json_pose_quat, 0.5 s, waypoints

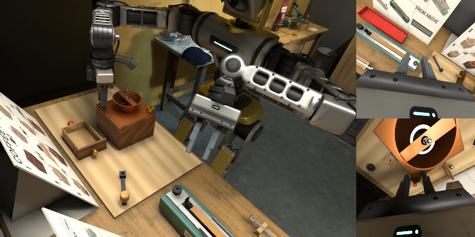R 463 -165 130, 1 0 -100, 42 91 0, 30. L 462 225 216, 63 23 -74, 34 -94 0, 30. Base. Camera 854 452 643, -63 -49 -61, -70 70 16
{"right": {"position": [0.463, -0.165, 0.130], "rotation": [0.005, 0.218, 0.976, 0.001], "gripper": 0.030}, "left": {"position": [0.462, 0.225, 0.216], "rotation": [0.061, -0.919, -0.164, -0.354], "gripper": 0.030}, "base": [0.000, 0.000, 0.000]}

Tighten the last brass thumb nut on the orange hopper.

{"right": {"position": [0.464, -0.164, 0.131], "rotation": [0.004, -0.305, 0.952, -0.004]}, "left": {"rotation": [0.061, -0.920, -0.161, -0.353]}}
